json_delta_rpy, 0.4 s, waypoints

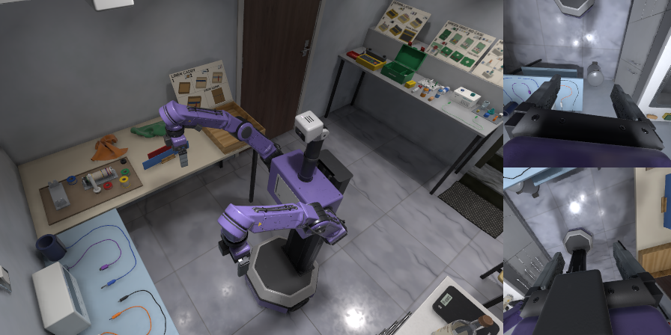R 534 -243 525, 0 0 -100, 0 -100 0, 94. L 532 252 524, 0 0 -100, 0 100 0, 94. Base. Camera 722 606 1372, -36 -57 -73, -88 48 6

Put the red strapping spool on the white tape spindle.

{"right": {"position": {"x": -0.2, "y": -1.2, "z": 0.3}, "rotation": {"roll": 0.0, "pitch": -0.1, "yaw": 0.0}}, "left": {"position": {"x": -0.8, "y": -1.5, "z": 0.3}, "rotation": {"roll": 0.1, "pitch": 0.0, "yaw": 0.0}}, "base": {"forward": 105.8, "left": -13.8, "turn_left": -15.4}}
